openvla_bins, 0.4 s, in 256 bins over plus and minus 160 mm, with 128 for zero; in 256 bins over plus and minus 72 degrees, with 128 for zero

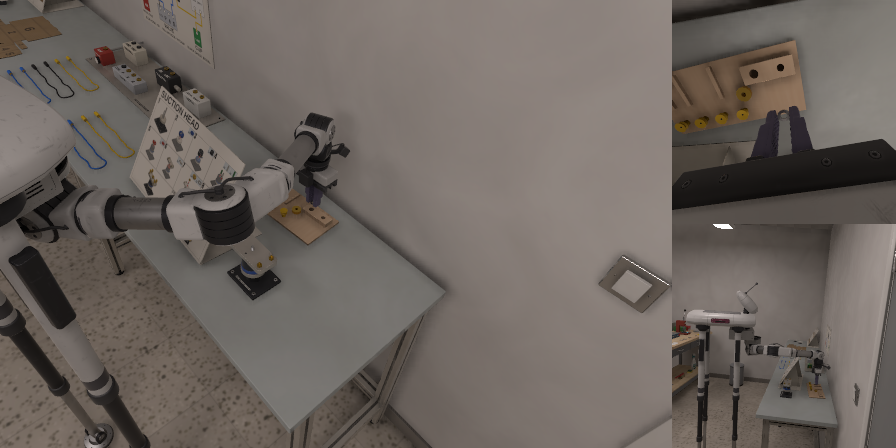R -61 -65 1208, -9 70 71, 75 52 -41, 15. Base. Camera 935, 10 -70 -71

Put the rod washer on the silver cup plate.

109 108 60 128 132 132 22 128 128 128
